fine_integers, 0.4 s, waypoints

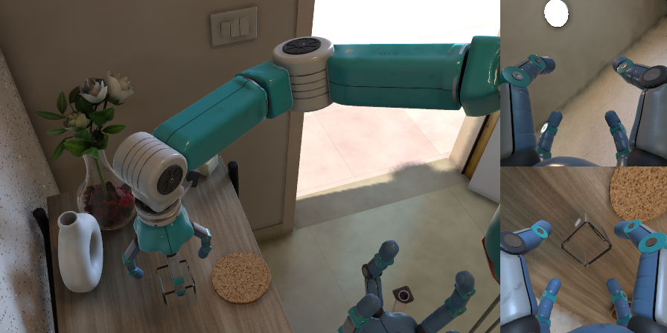R 526 -359 89, 0 0 -100, -4 100 0, 88, tips 0 -51 123, 50 0 123, 0 50 123, -50 0 123. L 338 -72 365, -14 -6 99, 1 -100 -6, 82, tips 0 48 124, 47 0 123, 0 -47 124, -47 0 123. Camera 550 101 774, -22 -65 -73, -95 32 0
52580,-35873,8937,588,-31380,-49,8781,0,-5126,12346,4994,0,12347,0,4995,12348,-4996,0,12347,33835,-7224,36453,2243,999,-31238,8208,0,4815,12356,4722,0,12345,0,-4733,12353,-4726,0,12346

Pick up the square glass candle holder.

52579,-35889,8972,585,-31392,-51,8791,0,-5107,12347,5033,0,12346,0,5033,12346,-5035,0,12346,34591,-5999,35294,90,-19,-31401,8362,0,4864,12361,4822,0,12349,0,-4824,12348,-4823,0,12350
